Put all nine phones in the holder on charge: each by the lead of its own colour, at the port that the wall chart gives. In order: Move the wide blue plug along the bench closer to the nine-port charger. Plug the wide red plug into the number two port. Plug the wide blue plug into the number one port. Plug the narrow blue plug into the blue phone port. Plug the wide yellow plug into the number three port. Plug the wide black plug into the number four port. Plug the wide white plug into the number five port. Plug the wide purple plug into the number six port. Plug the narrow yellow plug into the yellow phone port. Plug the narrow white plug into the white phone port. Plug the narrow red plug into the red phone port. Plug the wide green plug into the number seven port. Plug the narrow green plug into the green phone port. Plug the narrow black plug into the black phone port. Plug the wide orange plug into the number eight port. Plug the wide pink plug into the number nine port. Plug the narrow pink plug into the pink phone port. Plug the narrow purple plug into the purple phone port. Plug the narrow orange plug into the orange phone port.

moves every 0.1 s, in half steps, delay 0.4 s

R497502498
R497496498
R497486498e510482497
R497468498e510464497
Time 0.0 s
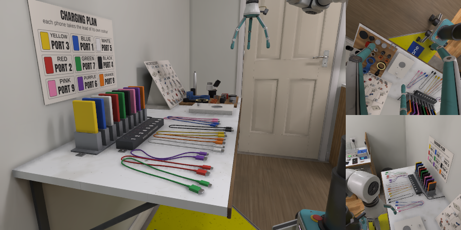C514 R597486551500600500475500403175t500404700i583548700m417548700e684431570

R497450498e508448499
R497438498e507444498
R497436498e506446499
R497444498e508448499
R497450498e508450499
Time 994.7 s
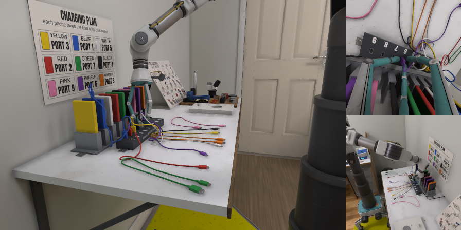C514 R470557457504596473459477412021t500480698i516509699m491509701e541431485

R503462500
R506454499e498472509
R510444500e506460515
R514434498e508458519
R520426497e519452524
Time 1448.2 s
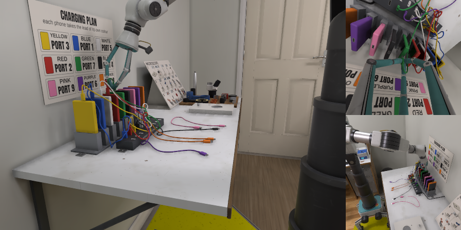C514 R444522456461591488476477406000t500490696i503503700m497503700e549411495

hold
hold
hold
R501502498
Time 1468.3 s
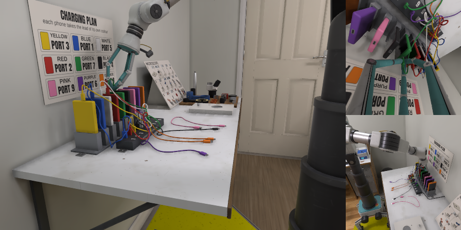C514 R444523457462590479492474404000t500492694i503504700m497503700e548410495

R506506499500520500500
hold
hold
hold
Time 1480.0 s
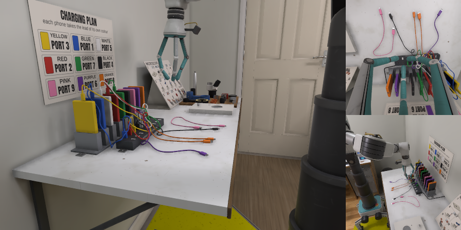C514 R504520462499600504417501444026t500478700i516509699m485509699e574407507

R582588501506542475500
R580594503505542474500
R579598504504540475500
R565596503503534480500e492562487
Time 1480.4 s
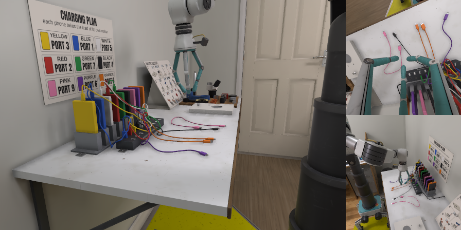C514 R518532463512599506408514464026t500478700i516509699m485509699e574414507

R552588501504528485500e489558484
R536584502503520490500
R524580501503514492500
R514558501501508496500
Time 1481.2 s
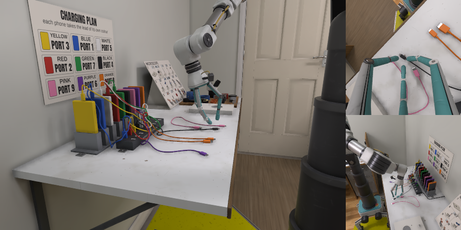C514 R537561463535594501406535498026t500478700i516509699m485509699e569431503

hold
hold
Rt500505500i494497500m506496500
hold
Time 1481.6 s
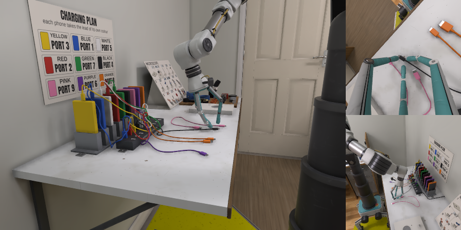C514 R537562463535594501406535498026t500478700i516509699m485509699e569432502

Rt500503500
hold
hold
hold
hold
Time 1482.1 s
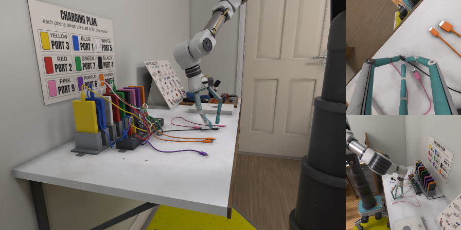C514 R537562463535594501406535498014t500482700i510506699m491506699e569432502

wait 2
R501508498500496500500
R500516497500492500500
R498520496500490500500
R498520496500490500500
R498514499
hold
R503504500
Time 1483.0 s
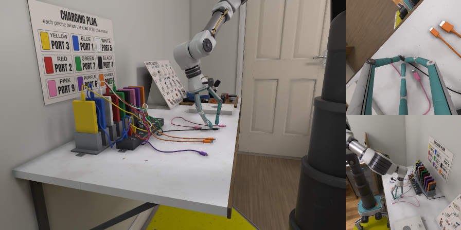C514 R537564463535594502406535495014t500482700i510506699m491505699e567433501

hold
hold
hold
Ri498499500m502499500
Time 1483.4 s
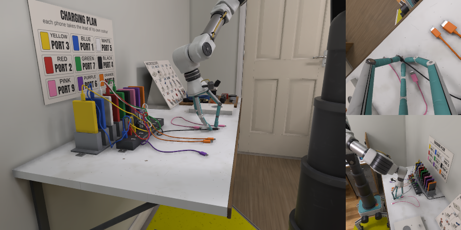C514 R536565463535594503407535492013t500482700i510506699m491505699e566434501

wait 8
R504502501
R507502500499502502500
R515502496500510500500
R520502490500518500500
R520502483500520500500
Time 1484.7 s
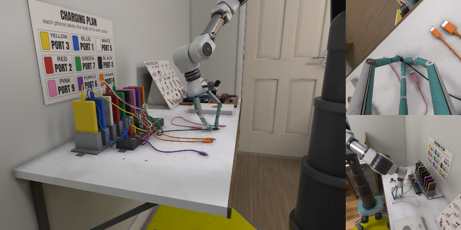C514 R537565463535594503407535492011t500482700i508505699m492505699e566434501

R517500478500520500500
R512500474500518500500
R510500473500516500500
R510502473500514500500
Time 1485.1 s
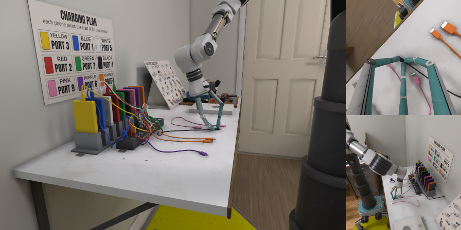C514 R539565460535594500406535501011t500482700i508505699m492505699e569434502

R512502471500512500500
R512502471499510502500e492500497
R513502470499510502500e492500497
R512502471500510500500m500499501e494506495
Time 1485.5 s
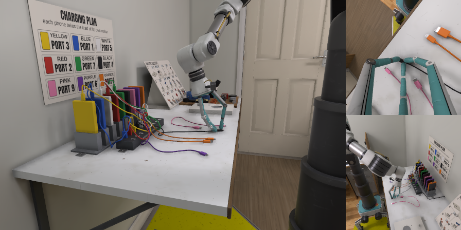C514 R541565456535594497407535509011t500482700i508505699m492505699e569435502

R513502472500510500500e496510495
R518502473500508500500e500508497
R519502474499508502500m501500500
R522502477500508500500m501501499
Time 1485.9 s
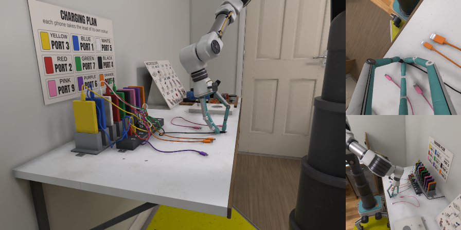C514 R543565450534594495408535516011t500482700i508505699m492504700e569436501

R522502477500508500500
R524502478m500502499
R526502479500504500500m500501500
R528502483m499500500
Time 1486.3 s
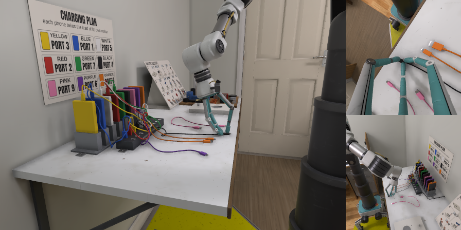C514 R545565446534594493408534520010t500482700i508505699m493504699e570437501

R531502486m499498501
R531502488m499497501
R531502488m500498501
R522502491m500499500
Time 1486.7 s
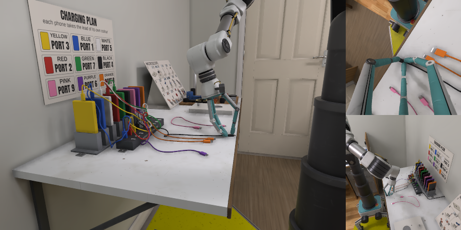C514 R549565442534594492409535522011t500482700i508505699m493506699e572438502

Rm500501499
hold
Rm500501500
hold
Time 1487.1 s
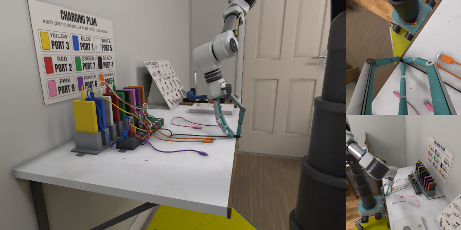C514 R554565440534594492409535522010t500482700i508505699m492503700e574439502

hold
R504502501500504500500
R508502503500508500500
R508502506500518500500
R508502506499526502500
R506502505499522502500
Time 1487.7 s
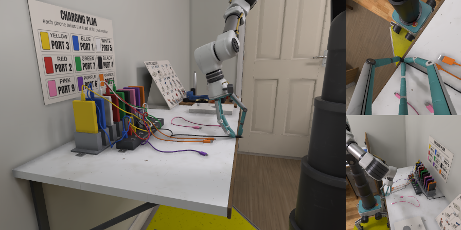C514 R554565440534594492409535523011t500482700i508505699m492504700e574439502

hold
R503502502500504500500
R502502501
Rm501499499
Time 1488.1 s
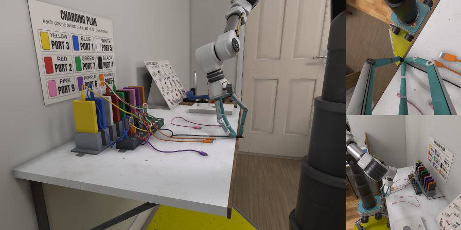C514 R555565441533594489412534532011t500482700i508505699m492504700e578438504

hold
R502502501500498500500
R497502500502492501500m500500501
R493502500502486504500e481496496
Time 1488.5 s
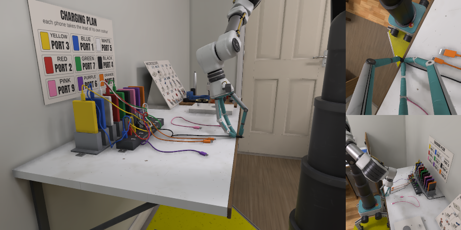C514 R555565441532594487413535535011t500482700i508505699m492504700e578438504

R494502498505484516500
R500502497508488526500m499501500
R504502498508494523500
Rm498503500
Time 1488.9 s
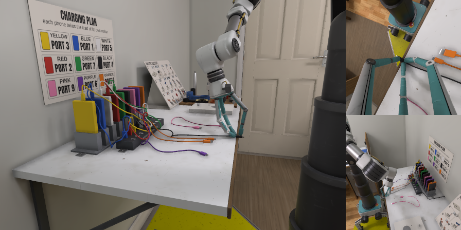C514 R554565441532594489411534532010t500482700i508505699m493504700e577438503

R502502501501500506500i500500501m500501500
hold
R502504501t500501500m501499500
Rt500502500i500500499
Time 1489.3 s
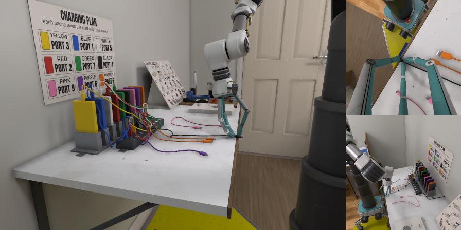C514 R553565441521598494407522528011t500482699i508504699m492505700e581438504

hold
Rt500503500i504502500m494503500
hold
hold
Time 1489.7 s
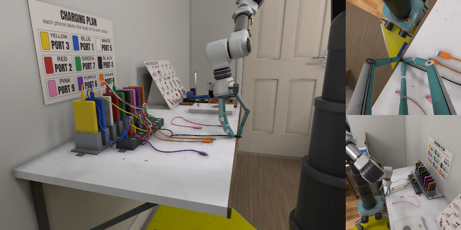C514 R553565441520598494406521528011t500482700i508505700m492505700e581438505

Rt500504499
hold
Rt500504498
Rt500503498
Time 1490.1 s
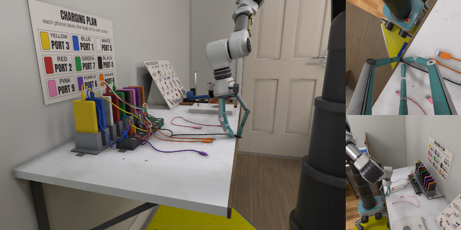C514 R553565441521598494406521528018t500482700i511506700m487508700e581438505

hold
Rt500498501i500501501
Rt500495502i501503501
Rt500493503i501504502m500502501
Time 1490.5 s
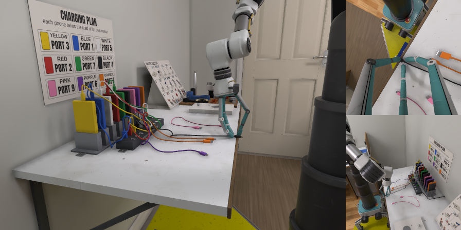C514 R553565441521598494406521528016t500485698i512506700m487507699e581438505

Rt500493503i502505502m500501500
Ri502506502
Rt500501500i503506502
Rt500504499i504507502
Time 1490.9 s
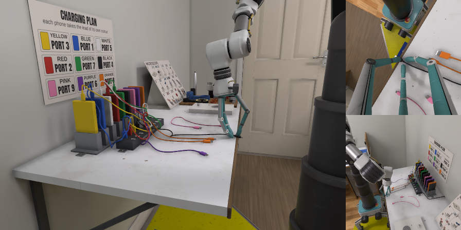C514 R553565441520598494406521528019t500480700i511506700m487508700e581438505

R502504501502500501500t500506498i505507502m500499500
R504504501502500507500t500506497i506507501
R508504499504500511500t500506497
R513504500504500515500i506505501
R512504497505500516500t500499501i504502502
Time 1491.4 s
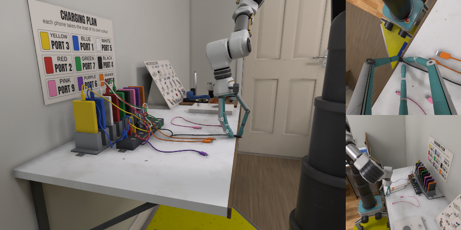C514 R553565441520598494406521528019t500481700i511507700m487508700e582438505

R511504498505500516500t500494503i503498502
R512506497505500516500t500493503i499494501
R512508497504500518500t500492503i495492499
R514506498506500519500t500495502i493493498
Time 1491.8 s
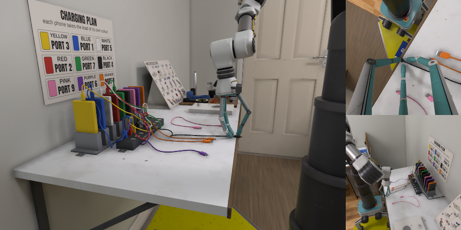C514 R554565441513599497405513529019t500487698i515511701m487507700e586439505

R513506500506500522500t500499500i492496497e540516500
R511504498506500522500t500505498i495500497e544518498
R510504497506500522500t500509497i501504500
R510502497506500522500t500511496i506507501
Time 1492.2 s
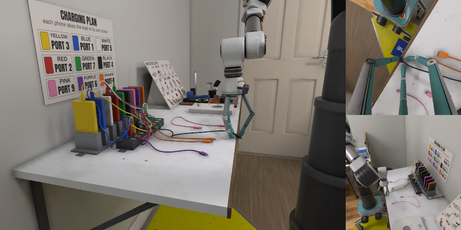C514 R555565441503600500404503529020t500477701i511503701m487507700e591441506

R508504499508500523500t500512496i509508503
R506504499508500523500t500512497i503502501
R504504501506500522500t500508499i499498500
R503504500504500521500t500504501i497496499
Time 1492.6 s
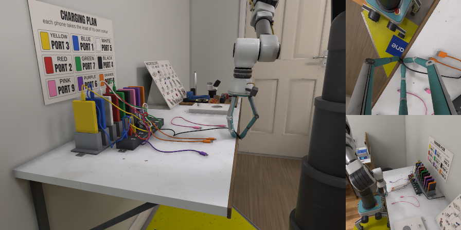C514 R556566440491600504405490529017t500482699i510507699m487507700e598444505

R500504500504500515500t500501502
Rt500499502
R496506502t500498501
Rt500499499
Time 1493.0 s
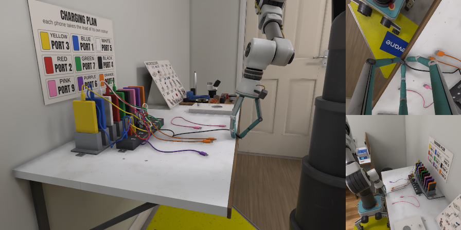C514 R557565440480598507406479528017t500485698i513508700m486507700e603446505

Rt500500498
Rt500501498
Rt500504497
Rt500506498
